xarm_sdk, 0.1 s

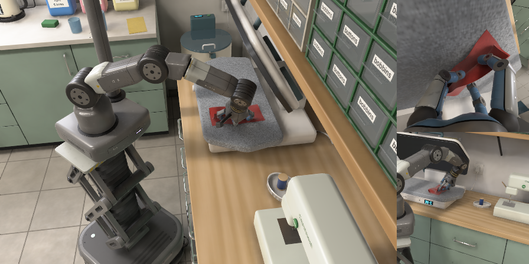R 396 321 111, -37 37 -85, -51 69 51, 0, tips 0 -3 121, 43 0 123, 0 9 124, -53 0 123. Camera 898 -470 897, -48 56 -67, 78 62 -3
arm.set_servo_cartesian([395.9, 320.9, 111.2, 149.0, -3.9, -141.5])
arm.set_gripper_position(0)
arm.move_thumb(0.0, -3.4, 120.9)
arm.move_index(43.1, 0.0, 122.9)
arm.move_middle(0.0, 9.3, 123.8)
arm.move_ring(-53.1, 0.0, 122.9)

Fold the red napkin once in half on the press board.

arm.set_servo_cartesian([395.9, 321.2, 110.8, 149.0, -3.9, -141.5])
arm.set_gripper_position(90)
arm.move_thumb(0.0, -10.4, 122.8)
arm.move_index(42.8, 0.0, 122.9)
arm.move_middle(0.0, 17.3, 123.7)
arm.move_ring(-53.8, 0.0, 123.0)
